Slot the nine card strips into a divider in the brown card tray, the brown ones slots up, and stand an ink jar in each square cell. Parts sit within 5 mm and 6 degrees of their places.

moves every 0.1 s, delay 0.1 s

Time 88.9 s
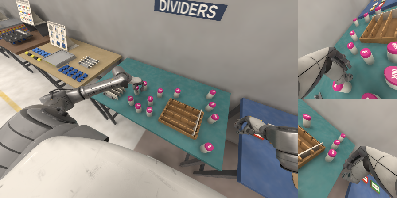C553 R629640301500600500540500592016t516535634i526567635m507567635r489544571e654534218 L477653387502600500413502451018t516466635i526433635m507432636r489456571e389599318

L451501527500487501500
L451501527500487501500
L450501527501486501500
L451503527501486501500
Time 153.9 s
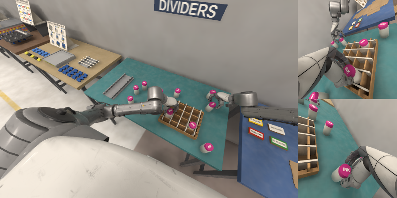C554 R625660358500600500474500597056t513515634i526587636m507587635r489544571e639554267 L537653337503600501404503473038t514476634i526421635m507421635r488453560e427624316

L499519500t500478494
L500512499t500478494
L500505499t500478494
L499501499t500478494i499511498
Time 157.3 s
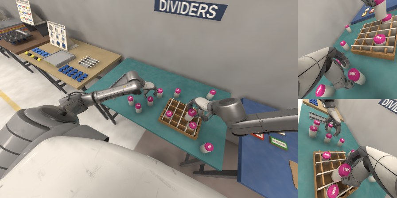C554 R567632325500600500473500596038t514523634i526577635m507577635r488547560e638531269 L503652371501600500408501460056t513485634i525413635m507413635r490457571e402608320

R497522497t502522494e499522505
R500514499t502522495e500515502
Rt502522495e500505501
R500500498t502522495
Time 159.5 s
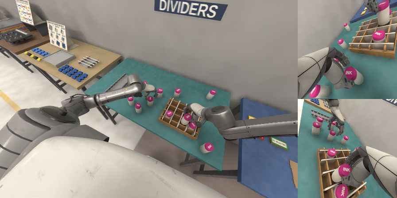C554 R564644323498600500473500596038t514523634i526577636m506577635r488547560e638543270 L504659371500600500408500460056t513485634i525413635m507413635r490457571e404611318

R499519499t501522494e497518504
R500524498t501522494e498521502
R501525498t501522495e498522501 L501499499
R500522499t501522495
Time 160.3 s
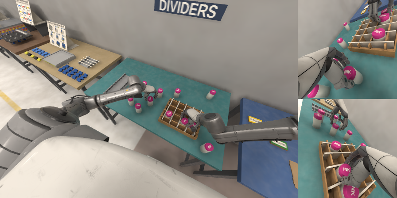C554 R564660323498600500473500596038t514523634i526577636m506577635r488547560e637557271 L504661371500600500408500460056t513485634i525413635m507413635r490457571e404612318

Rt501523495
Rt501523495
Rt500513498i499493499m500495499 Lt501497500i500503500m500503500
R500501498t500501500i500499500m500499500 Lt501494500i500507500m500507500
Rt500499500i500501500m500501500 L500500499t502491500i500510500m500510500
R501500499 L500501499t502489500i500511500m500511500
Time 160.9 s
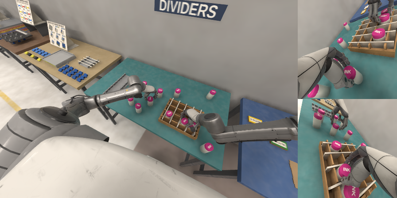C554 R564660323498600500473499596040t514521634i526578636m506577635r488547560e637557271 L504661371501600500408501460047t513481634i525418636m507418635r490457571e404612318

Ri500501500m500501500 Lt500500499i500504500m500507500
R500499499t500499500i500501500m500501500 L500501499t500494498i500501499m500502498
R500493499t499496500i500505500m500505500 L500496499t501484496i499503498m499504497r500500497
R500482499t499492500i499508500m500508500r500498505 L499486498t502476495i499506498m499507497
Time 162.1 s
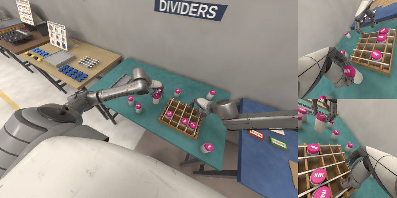C554 R580648337498600500482500598056t513514634i526587636m506587635r490543571e639542269 L516638360500600500408501460038t514477634i526423635m506422635r490456563e409609325

R543501537501508499500 L535478467t501480495r499499498
R542502536501507499500e494501509 L531484470t501480495
R542503536501507499500e492502512 L530490471t501480495r500498499
R542502537501508499500e488504517 L534495468t501480495
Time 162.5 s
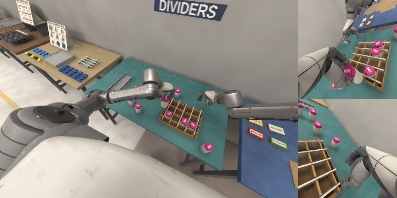C554 R596649351498600500491500600056t513514634i526587636m507587635r490543571e638541271 L529631349500600501409500460038t514477634i526423635m506422635r489455561e424612329

R542502537501508499500e487505518 L538501465t500480495
R543502537500507499500e485509520 L539506464t500480495
R543502537500507499500e482510523 L534511469t500480495
R543503536501508498500e477512527 L523519478t500480495
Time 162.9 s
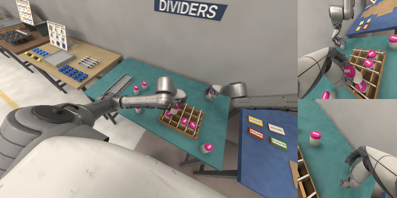C554 R616650370498600499503501600056t513514634i526587636m507587635r490543571e633542277 L546632334500600500408500460038t514477634i526423635m506422635r489453560e441617328

R541502536501508498500 L510523488t500480495
R538503534500507498500 L502523495t500480495
R530499532502505499500 L499516498t500480495
R521498523502504499500e481532513 L498509499t500480495
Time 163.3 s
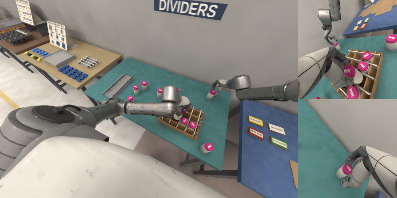C554 R633651385499600499513501599056t513514634i526587636m507587635r490543571e622546289 L551641330499600500408499460038t514477634i526423635m506422635r489453560e446622323

R516500512500504498500e488534506 L499502499t500480495
R510502503 Lt500480495
Lt500480495
R499499498 L499499499t500480495
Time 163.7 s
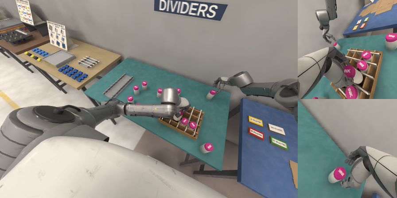C554 R639652390500600499517501599056t513514634i526587636m507587635r490543571e616556292 L551643330500600500408500460038t514477634i526423635m506422635r489453560e445623322

Lt500480495
Lt500480495
Lt500480495
R499499497 L498499499t500480495
R498499497 Lt500480495
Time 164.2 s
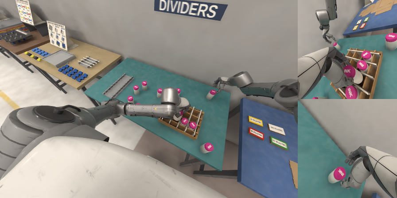C554 R639652390500600500517500599056t513514634i526587636m507587635r490543571e617556292 L551643330500600500408500460038t514477634i526423635m506422635r489453560e445623322

R498498497 Lt499480495
Lt499480495
Lt499480495
L499499500t499480495
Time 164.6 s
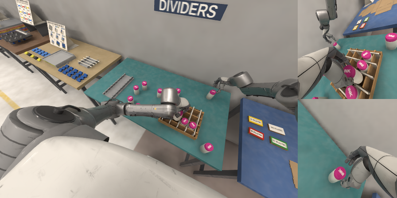C554 R639652390500600500517500599056t513514634i526587636m507587635r490543571e617556292 L551643330500600500408500460038t514477634i526423635m506422635r489453560e445623322

R498501498 L498500500t499480495
R497506498501500500500 L497501499500500499500t499480495
R497510498 L497503498501500498500t499480495
R497512498e495525500 L498503498t499480495
R497512499e493528499 L498504499t499480495
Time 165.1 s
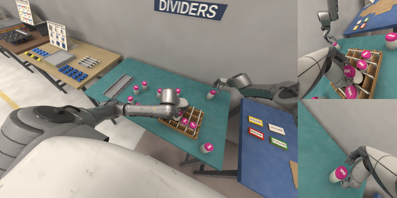C554 R638655390500600500517500599056t513514634i526587636m507587635r490543571e617559292 L550644330501600501408501460038t514477634i526423635m506422635r489453560e443623321

R498512498e493527499 L499508499t499480495
R499509498 L499514499t499480495
R499504498 L499519499t499480495
R498501497 L499523499t499480495
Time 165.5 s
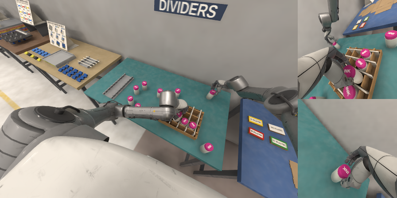C554 R638660390500600500517500599056t513514634i526587636m507587635r490543571e615566291 L550648329501600501408502460038t514477634i526423635m506422635r489453560e442625319

L499525499t499480495
L499522499t499480495
R499498498 L499516499t499480495
L499509499t499480495
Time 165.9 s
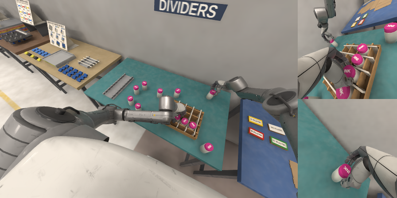C554 R638660390500600500517500599056t513514634i526587636m507587635r490543571e615567291 L550658329501600501408501460038t514477634i526423635m506422635r489453560e440627315

Lt498480495
Lt498480495m501510497
Lt498480495
Lt498480495
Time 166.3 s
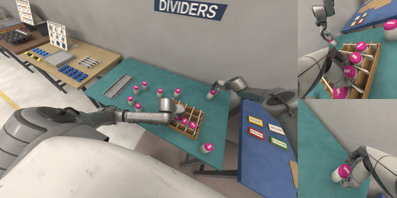C554 R638660390500600501517499599056t513514634i526587636m507587635r490543571e615567291 L550660329501600501408502460038t514477634i526423635m507422635r489453560e440628314

Rt501503500i499496500m500497500 L499500499t499489498i499505499m500506498
R499499498t501507500i499493500m500493500 L499501499t500499500i500501500m499501500
Rt502510500i500490500m500491500e496514499 Lt500501500i500499500m499500500
R499500497t502511500i500489500m500490500 L499500499m500499500
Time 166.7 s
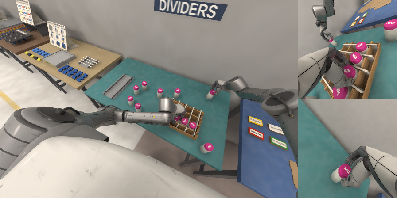C554 R638661391500600500516500599047t513519634i525582636m507582635r490543571e615568291 L550660329502600501408502460040t514479634i526423635m507421635r489453560e440628314

R499500497t500498500i500494500 Lt500501500i500499500m500499500
R498500497t500503499i500497499m500499499 L499499499i500499500m500499500
R498496497t501512497i499495498m499497498r500500498 L499493500t499504500i500495500m500496500
R499485497t502523496i499492498m499495498r500500497 L499482500t499506500i499492500m500492500r500502505
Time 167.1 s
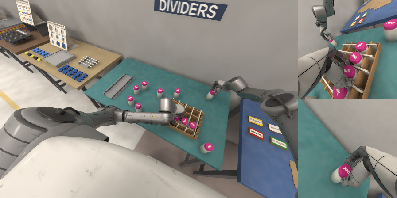C554 R638661390500600500517499599041t514520634i526577636m507577635r490543571e615569290 L550660329501600501408502460043t514480634i526421635m507419635r489453560e440628314

R499473497t502523495i498489498m499492498r500500497 L500473501t499505500m500494500
R498464496t502522495i498487497m500491497r500500497 L501470506r500501506
R492464490500499500500t501521495i498486497m500489497r500500497 L503474517500501500500i500499500r500501506
R482468479499497500500t501521495r500500497 L506484533500503501500r500501505
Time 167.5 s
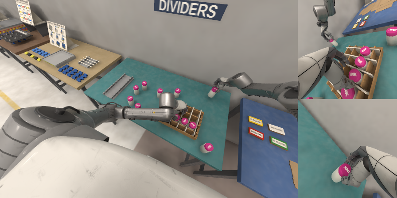C554 R637650390500600501517499599038t514523634i526578636m506577635r490543567e619558290 L550650331502600501408502460056t513485634i525414635m507413635r489455566e441626318

R472476468499494501500t501521495m500490497r500500497 L509494546500503501500r500501504
R465481461499492501500t501521495r500501497 L510500554500503500500
R462485458499491501500t501522495r500501497 L511503556500503500500
R460487457499490501500t501522495 L511503556500504500500
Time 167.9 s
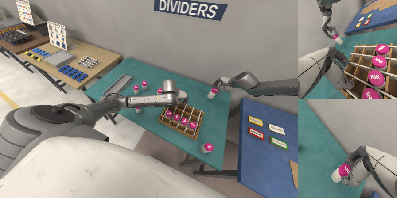C554 R626641376501600501508499600038t514523634i526578636m506577635r490544563e626537284 L554648351500600501407500464056t513486634i525414635m507413635r489456571e445618328

R460488456499490501500t501522495r499501498 L511504556500504499500
R461488456499490501500t501522495 L510504556500503499500
R461489456499490501500t501522495r499502499 L510504556501503499500
R461489457499490500500t501522495 L510503553501503499500
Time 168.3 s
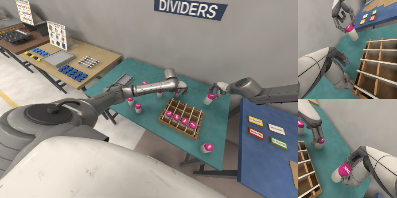C554 R610636358500600501494499600038t514523634i526578636m506577635r489545561e631525276 L559650375500600499405500469056t513485634i525414635m507413635r489456571e451608337

R461489457499490500500t501522495 L509503546501502500500
R460489456498490501500t501522495e499482493 L507502535501502500500
R461491457498491501500t501522495e499487494 L504501522
R462495458499491500500t501522495e504497492
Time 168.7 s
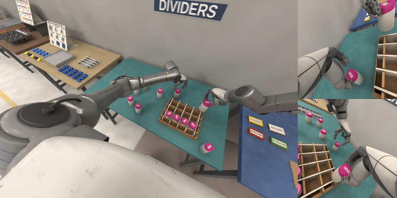C554 R594632341500600501481499598038t514523634i526577636m506577635r489546560e633516270 L563652392499600499404499473056t513486634i525414635m507413635r489456571e461599342

R467503464499493500500t500522495e508510493
R477513475499496501500t500522495e509522498
R487521486t500522495e508530501 L499500499
R495523494t500522495e508530501
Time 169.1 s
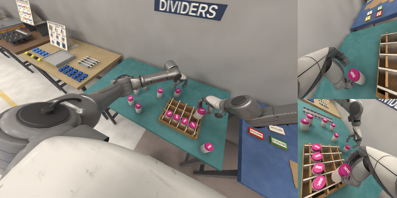C554 R584634329500600500473500596038t514523634i526577636m506577635r489546560e636518268 L563651394500600500404500473056t513486634i525414635m507413635r489456571e463598343

R498518498500500500500t500522495e507527499
R499509500t500522495e506518497
Rt500522495e503509498
Rt500522495
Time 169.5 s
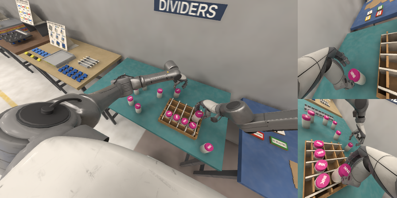C554 R582642327500600500473500596038t514523634i526577636m506576635r489547560e638528267 L563652394500600500404500473056t513486634i525414635m507413635r489456571e463598343

R499498499t500522495
Rt500522495
Rt500522495
Rt500522495
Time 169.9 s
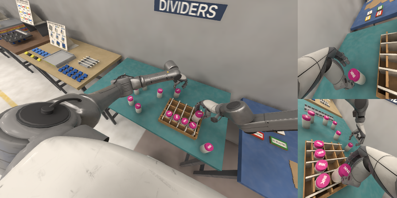C554 R583642327500600500473500596038t514523634i526577636m506576635r489547560e639529266 L563652394500600500404500473056t513486634i525414635m507413635r489456571e463598343

R499499499t500522495
R499499500t500522495
Rt499522495
Rt499522495
Rt499522495
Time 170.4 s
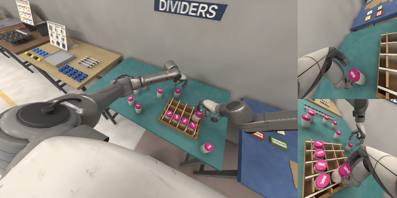C554 R583642328500600500473500596038t514523634i526577636m506576635r489547560e639529267 L563652394500600500404500473056t513486634i525414635m507413635r489456571e463598343

Rt499522495m500491498
Rt499522495 L499499499
R498500500500500501500t499522495 L499505499
R499503500t499522495e504512496 L499512498500500499500
R500504500500500501500t499522495 L499517498
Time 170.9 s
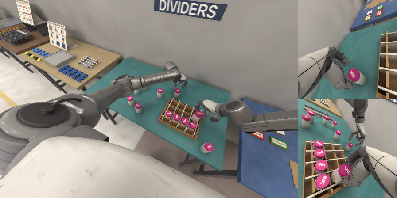C554 R583642328499600500473500596038t514523634i526577636m506576635r489547560e639529266 L563654394500600500404500473056t513486634i525414635m507413635r489456571e463598343

R500504499t499522495 L500517499
R499505500t499522495 L499512499
R498510499t499522495 L498508499
R499516499t499522495
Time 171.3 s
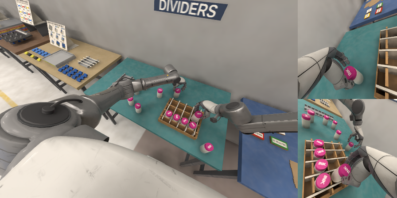C554 R583645328498600500473500596038t514523634i526577636m506576635r489547560e640533265 L563660394500600500404500473056t513486634i525414635m507413635r489456571e464601341

R499521499t499522495 L499500499
R499525499t498522495
R499525499t498522495
R499519499t498522495
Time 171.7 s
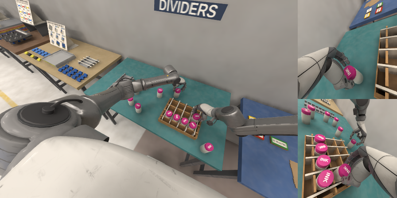C554 R583655328498600500473500596038t514523634i526577636m506576635r489547560e641541266 L563660394500600500404500473056t513486634i525414635m507413635r489456571e465601341

R498512499501500500500t498522495
R498505499t498522495
Rt498522494m501491497
R499499499t498522494
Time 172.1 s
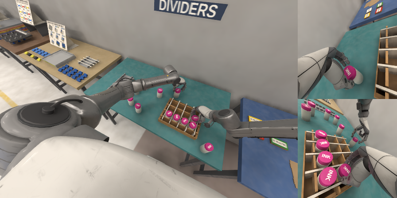C554 R583659328498600500473499596038t514523634i526577636m506576635r489547560e641548266 L563660394500600500404500473056t513486634i525414635m507413635r489456571e465601341

Rt498522494
Rt498518496i499489498m500493498 Lt500498500i500501500m500502500
R499500499t499507499i499496499m500497499 Lt501495500i500505500m500505500
Rt500499500i500501500m499500500 L499500498t501492500i500508500m500508500
Rm500501500 Lt502490500i500510500m500510500
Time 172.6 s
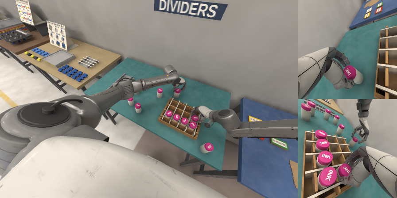C554 R583659328498600501473499596039t514522634i526577636m507576635r489547560e641548265 L563660394500600500404500473052t513484634i525415635m507415635r489456571e465601341

R499499500i500501500m500501500 L499501499t500497500i500511500m500511500
Rt500499500i500501500m500501500 Lt500499500i500499500m500501500
R500497500t500498500i499503500m500503500 Lt501489498i499501499m500502498r500500498
R499489499t499494500i499507500m500507500r500499503 L498492499t502479495i499504498m500504497r500500497
